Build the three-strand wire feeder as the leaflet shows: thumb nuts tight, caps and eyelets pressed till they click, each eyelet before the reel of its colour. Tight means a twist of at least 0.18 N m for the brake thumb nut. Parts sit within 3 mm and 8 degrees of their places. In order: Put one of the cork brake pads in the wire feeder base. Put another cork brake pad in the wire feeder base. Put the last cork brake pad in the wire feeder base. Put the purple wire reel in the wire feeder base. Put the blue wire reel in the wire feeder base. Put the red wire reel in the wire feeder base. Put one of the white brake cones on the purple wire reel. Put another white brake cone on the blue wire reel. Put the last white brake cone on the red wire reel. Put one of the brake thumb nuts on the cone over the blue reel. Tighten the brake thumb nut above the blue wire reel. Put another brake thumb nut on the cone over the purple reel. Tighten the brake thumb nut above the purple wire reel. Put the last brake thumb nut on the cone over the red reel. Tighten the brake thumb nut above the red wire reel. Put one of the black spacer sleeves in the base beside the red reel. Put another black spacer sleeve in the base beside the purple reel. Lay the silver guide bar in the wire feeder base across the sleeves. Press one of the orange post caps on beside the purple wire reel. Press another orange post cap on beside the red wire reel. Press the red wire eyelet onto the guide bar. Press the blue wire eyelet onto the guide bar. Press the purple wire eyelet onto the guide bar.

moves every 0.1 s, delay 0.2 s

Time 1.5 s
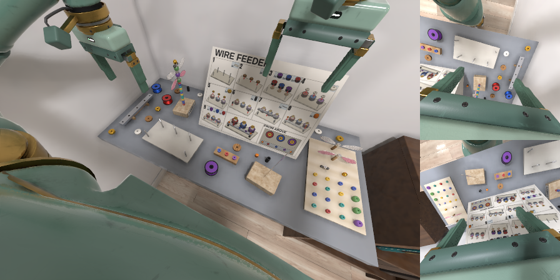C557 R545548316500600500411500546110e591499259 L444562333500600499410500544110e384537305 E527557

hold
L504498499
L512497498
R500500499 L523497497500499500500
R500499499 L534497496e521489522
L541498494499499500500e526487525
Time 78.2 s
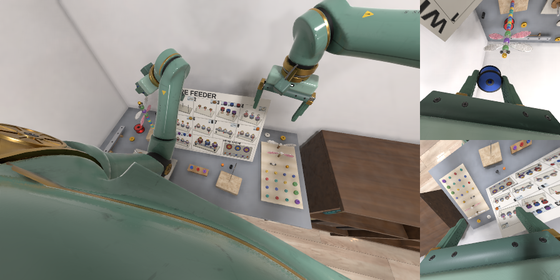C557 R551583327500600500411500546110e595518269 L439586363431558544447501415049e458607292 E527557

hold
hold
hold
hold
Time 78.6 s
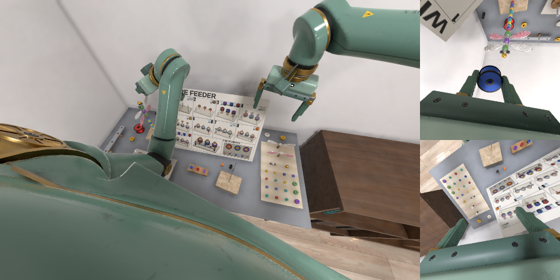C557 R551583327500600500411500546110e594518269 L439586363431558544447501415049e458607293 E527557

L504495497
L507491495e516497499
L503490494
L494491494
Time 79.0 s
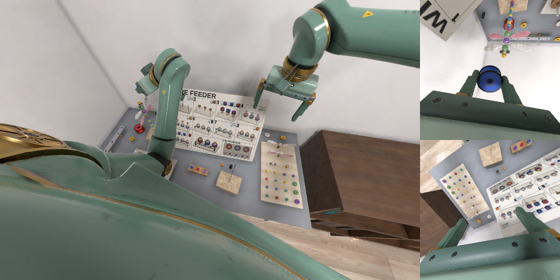C557 R551583327500600500411500546110e594518270 L439586363431558544447501415049e458607293 E527557

L479494494
L467496492
L459498488
L455498485
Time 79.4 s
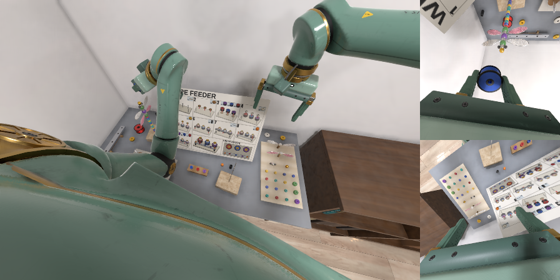C557 R551584327500600500411500546110e594518270 L437582360431558544447501415049e460606293 E527557

L456497483e471506493
L459495483e473504494
L464494486
L472494489
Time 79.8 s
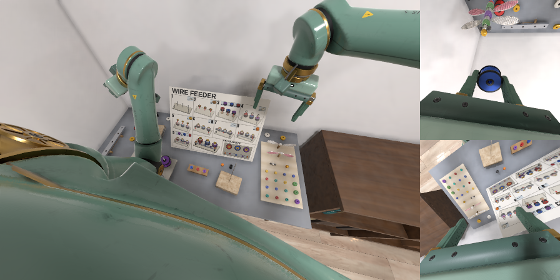C557 R551583327500600500411500546110e594518270 L418581355432558544446501416049e449609290 E527557

L481495492
L489496495
L495498497
hold
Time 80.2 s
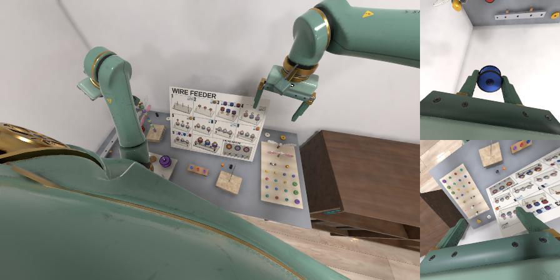C557 R551583327500600500411500546110e595518269 L406579350432558544446501416049e442609289 E527557

hold
hold
L500500500
L500504500499501499500
L499512501498503497500e494503492
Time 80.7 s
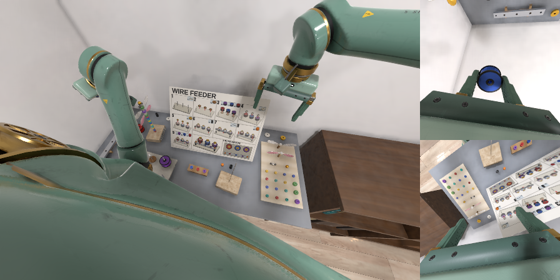C557 R551583327500600500411500546110e594518269 L404579349431558544447501415049e442609289 E527557

L499522501497506495500e489504485
L499530499495508492500e486506479
L499538496493509490500e483506474
L499545491491510489500e479505468
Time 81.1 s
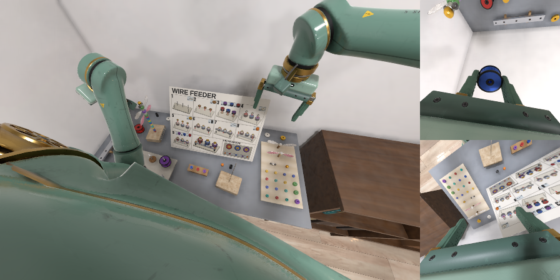C557 R551583327500600500411500546110e594518269 L404586350437563546442501419049e439610285 E527557

L498549484489510487500e473502463
L498550477487510486500e467497459
L497549469485508486500e462492456
L497544464485506486500e458485457
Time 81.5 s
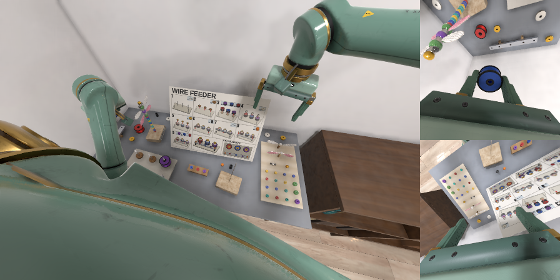C557 R551583327500600500411500546110e594518269 L403606345457579543430501428049e429612271 E527557

L498537462486503487500e457479459
L497530460487501488500e458474462
L497525458487500488500e462470464
L498520458487499489500e467469468
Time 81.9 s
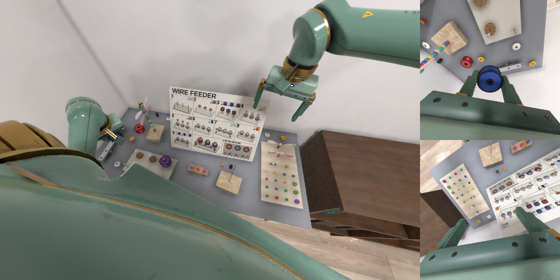C557 R551583327500600500411500546110e595518270 L402624329476593527425500433049e411606252 E527557

L498515459489497490500e473469471
L498510461490496491500e479471473
L499505465491495492500e485475478
L499502472493496493500e489479483
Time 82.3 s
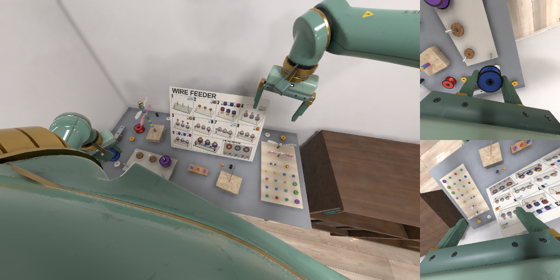C557 R551583327500600500411500546110e595518270 L401632311491599510427500431049e397593237 E527557

L500501480495497495500e492485487
L500500488497498497500e495491493
L500499495499499499500e498496497
hold
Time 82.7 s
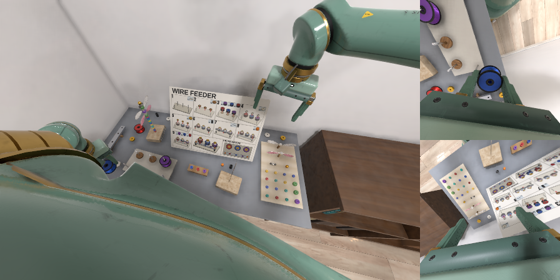C557 R551583327500600500411500546110e595518270 L401633300500600500431500427049e392584229 E527557

hold
L500500500
L501500501
L507501505
L515502510
